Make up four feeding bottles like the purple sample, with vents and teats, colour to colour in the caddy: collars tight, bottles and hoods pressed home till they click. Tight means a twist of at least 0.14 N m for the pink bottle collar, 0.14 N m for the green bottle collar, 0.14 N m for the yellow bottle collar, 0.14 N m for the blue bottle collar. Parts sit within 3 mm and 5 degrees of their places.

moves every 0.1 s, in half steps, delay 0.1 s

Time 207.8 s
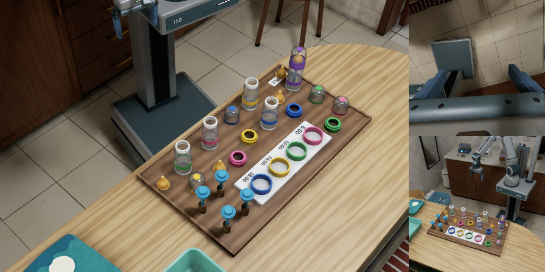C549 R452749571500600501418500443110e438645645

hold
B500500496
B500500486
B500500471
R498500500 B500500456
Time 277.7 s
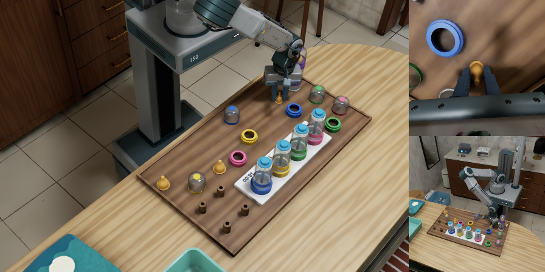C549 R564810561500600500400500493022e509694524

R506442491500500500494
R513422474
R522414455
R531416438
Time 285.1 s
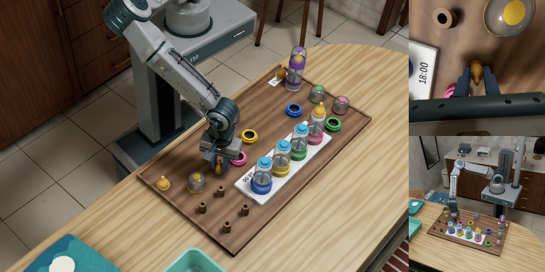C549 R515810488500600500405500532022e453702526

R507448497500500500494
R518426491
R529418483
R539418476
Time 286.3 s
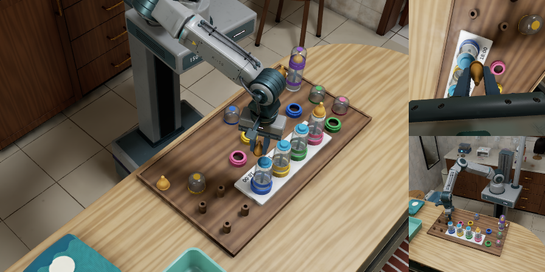C549 R542772472500600501405500532021e474692524

R514526490
R503518496
hold
hold
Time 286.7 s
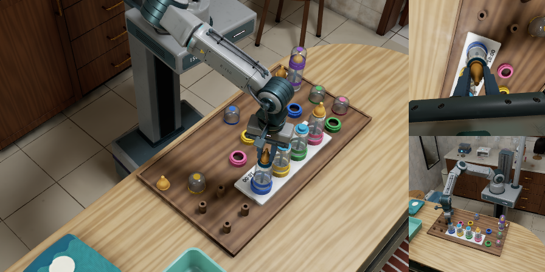C549 R544775470500600500405500532021e476694522

R500500502
hold
R500506500
R500510500500500500510
R500508500500500500506
hold
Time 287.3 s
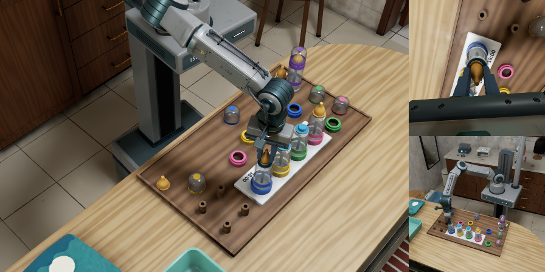C549 R544777470500600500405500532032e476695522

hold
hold
R500502500
R500504500
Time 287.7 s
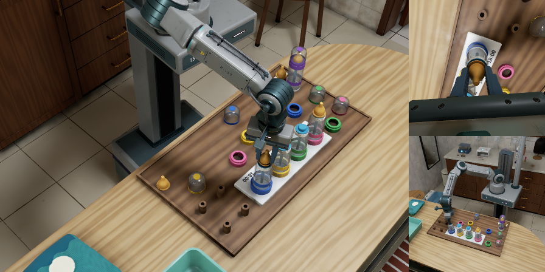C549 R544777470500600500405500532028e476695522

R500506502
R500508500500500500514
R500508500
hold
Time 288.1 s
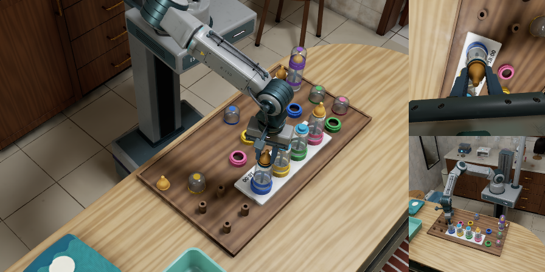C549 R544778471500600500405500532042e476695522

hold
hold
hold
hold
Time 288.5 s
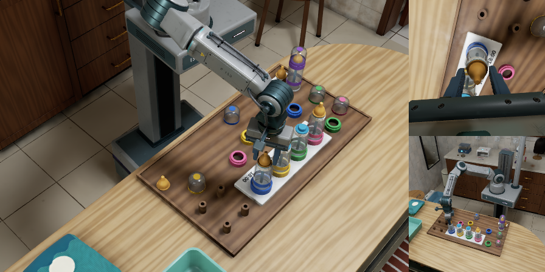C549 R544778471500600500405500532042e476695522

hold
R500472500
R500442500
R500414500
R494408501
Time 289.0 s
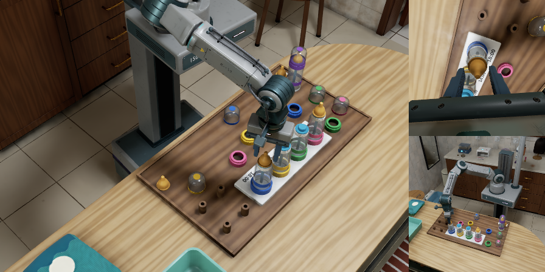C549 R544770471500600500405500532042e476690524

R463440502
R427484502
R406520502
R402538504500500500511e424508517
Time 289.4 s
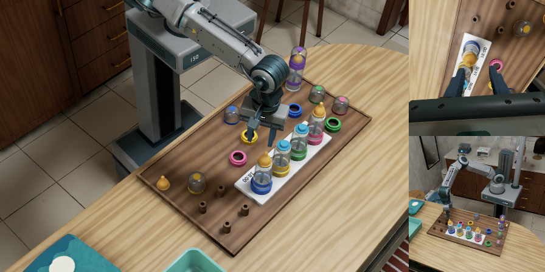C549 R534760471500600500405500532042e467685529

R404548506
R404550504
R406552504
R406554504
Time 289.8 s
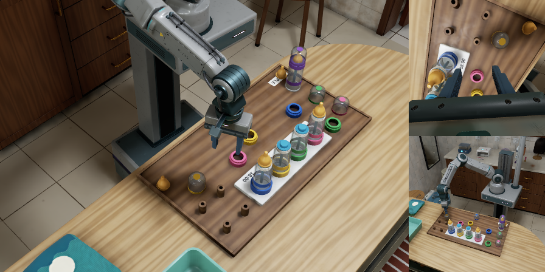C549 R513771471500600500405500532053e451688533

R406554504
R408556503
R410558503
R412560505
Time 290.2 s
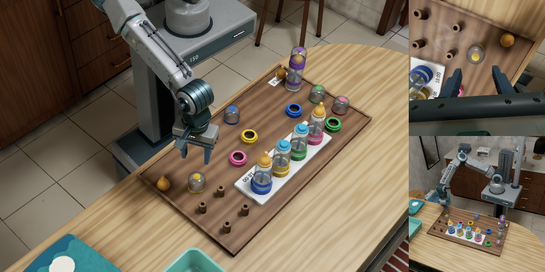C549 R493783472500600500405500532053e439694537

R420556505
R433554503
R453544500
R473534502
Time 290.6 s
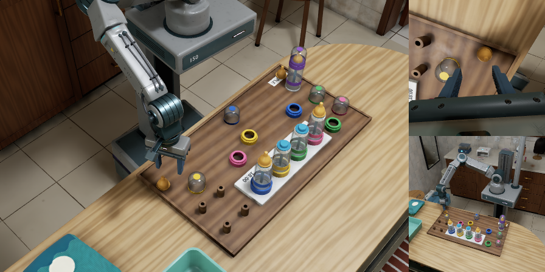C549 R477795473500600500405500532053e432700540

R490516500
R496506501
hold
hold
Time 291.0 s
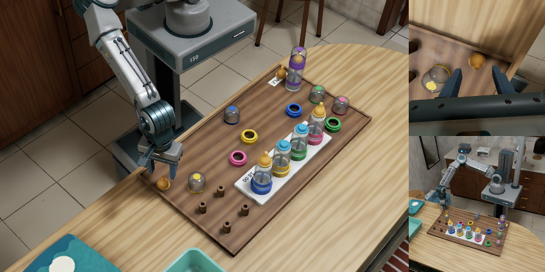C549 R474798473500600500405500532053e431701540

R502518500
R502538498
R500546498
R500542500500500500483
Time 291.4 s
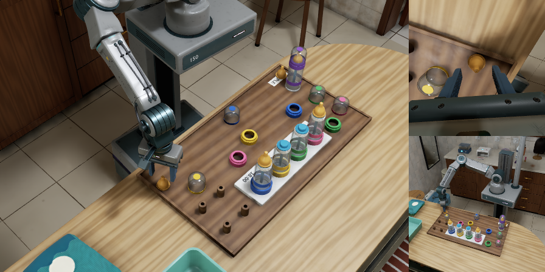C549 R474804472500600500405500532053e432705538

R500532502
R500522500
hold
hold
